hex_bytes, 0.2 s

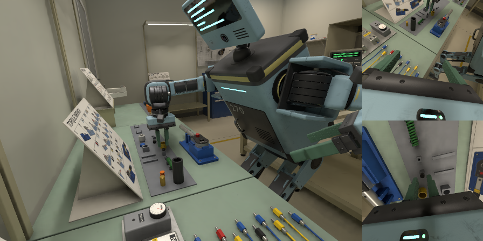R -96 312 726, 0 100 0, -94 0 -34, 22. L 254 173 352, -57 58 59, 72 0 69, 110. Base. Camera 368, -2 28 96, 100 6 0

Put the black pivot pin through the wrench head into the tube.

806805820800800800CBB800800800800800800000800800800
